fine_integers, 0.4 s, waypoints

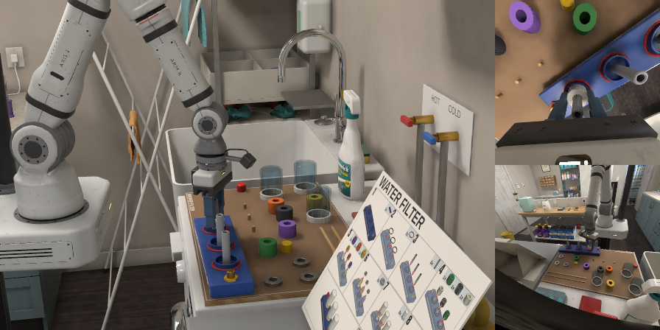R 428 -57 70, 0 0 -100, -39 -92 0, 38. Base. Camera 450 -1549 708, 3 94 -33, 100 -5 -3
42770,-5739,7015,-30766,6306,-11,3752,0,0,0

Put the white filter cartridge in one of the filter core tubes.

42769,-5736,7023,-30765,6305,-8,4753,13,-1,0
